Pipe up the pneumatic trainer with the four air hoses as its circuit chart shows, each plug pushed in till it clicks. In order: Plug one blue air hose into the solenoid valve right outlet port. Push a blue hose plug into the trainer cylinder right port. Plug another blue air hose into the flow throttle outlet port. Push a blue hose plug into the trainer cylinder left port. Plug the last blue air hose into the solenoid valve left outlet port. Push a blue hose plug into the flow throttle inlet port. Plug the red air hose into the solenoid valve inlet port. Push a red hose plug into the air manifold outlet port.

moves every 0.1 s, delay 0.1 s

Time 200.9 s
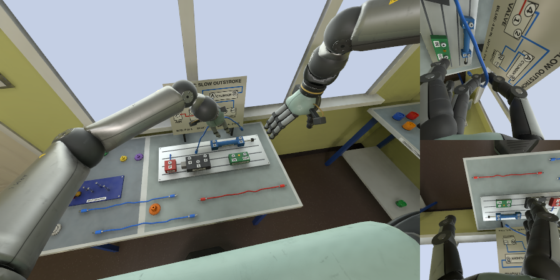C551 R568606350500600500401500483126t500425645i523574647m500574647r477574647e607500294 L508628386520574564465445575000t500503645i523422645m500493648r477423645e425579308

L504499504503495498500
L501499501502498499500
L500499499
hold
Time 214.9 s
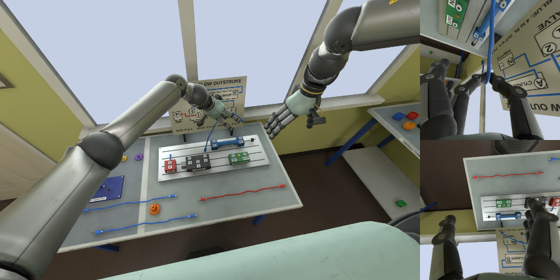C551 R568606349500600500401500483126t500425645i523574647m500574647r477574647e607500294 L513634396545579542436495577000t500503645i523422645m500493648r477423645e432582308

hold
hold
hold
L498499498
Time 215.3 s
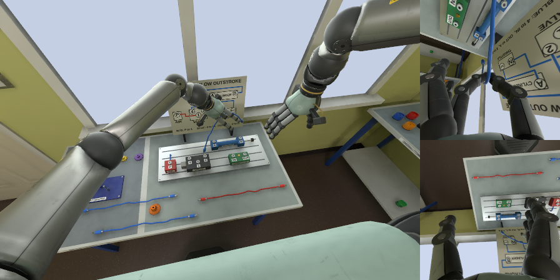C551 R568606349500600500401500483126t500425645i523574647m500574647r477574647e607500294 L513634396545579543436495577000t500503645i523422645m500493648r477423645e432582308

hold
hold
hold
hold
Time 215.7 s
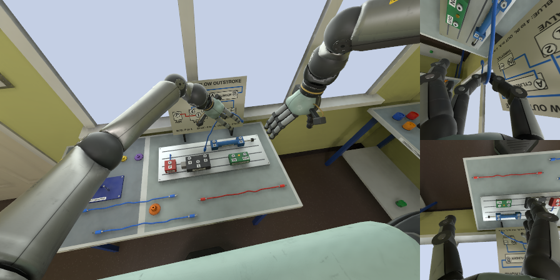C551 R568606349500600500401500483126t500425645i523574647m500574647r477574647e607500294 L513634396545579543436495577000t500503645i523422645m500493648r477423645e432582308

hold
Ri500501500r500501500
Ri500508497r500508497
Ri500514493r500514493
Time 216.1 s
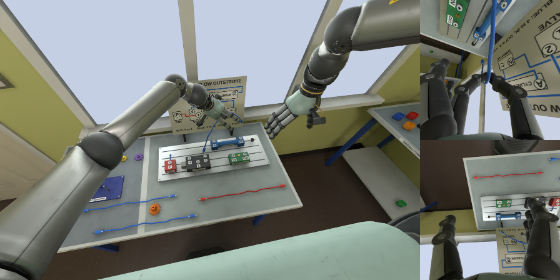C551 R568606349500600500401500483126t500425645i523575647m500574647r477575647e607500294 L513634396545579543436495577000t500503645i523422645m500493648r477423645e432582308

Ri500519489r500519489
Ri500515491r500515491
Ri500513491r500513491
Ri500510492r500510492
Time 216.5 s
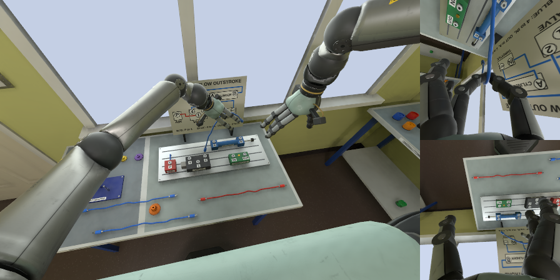C551 R568606349500600500401500483126t500424645i523594636m500574647r477594636e607500294 L513634396545579543436495577000t500503645i523422645m500493648r477423645e432582308

hold
hold
hold
hold
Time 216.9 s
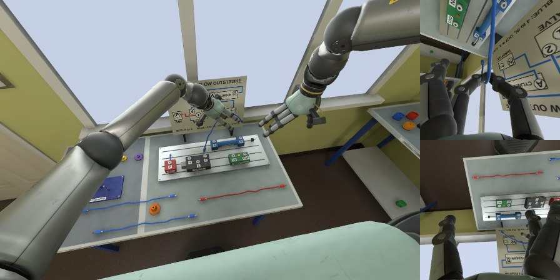C551 R568606349500600500401500483126t500424645i523602630m500574647r477602630e607500294 L513634396545579543436495577000t500503645i523422645m500493648r477423645e432582308

hold
R500499499
R503498500501501501500
R508498501502502502500
